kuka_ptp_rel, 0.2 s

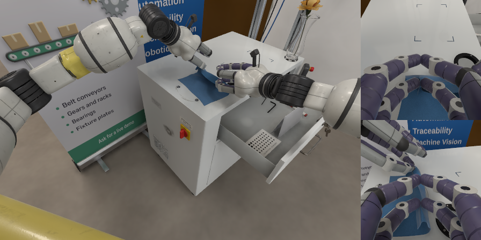R joints 86 31 -96 98 -151 25 -28, 913 51 941, 66 67 -34, 71 -70 0, 0, tips 29 -10 235, 29 9 236, -29 12 236, -29 -13 236. L joints 75 34 -63 87 -117 60 -74, 994 165 960, 64 -41 -65, -55 -83 -2, 0, tips 29 9 235, 29 -10 236, -29 -14 236, -29 11 236. Torso joints 535. Camera 149 23 1401, 67 20 -71, 29 -96 0

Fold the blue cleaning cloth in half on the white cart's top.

R: PTP_REL {A1 -1.22, A2 -0.14, A3 1.03, A4 1.23, A5 -1.39, A6 1.53, A7 0.50}
R: GRIP(0.6)
L: PTP_REL {A1 -5.41, A2 4.59, A3 1.61, A4 6.63, A5 -5.06, A6 -8.16, A7 2.88}
